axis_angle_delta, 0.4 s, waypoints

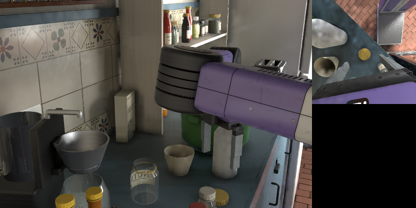R 341 -548 136, 0 1 -100, -19 98 1, 110. Camera 786 214 561, -31 -90 -30, -95 32 -1

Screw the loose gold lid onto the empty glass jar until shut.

position: -0.1 -0.4 -4.1; rotation: -0.68 0.22 0.70 1.1
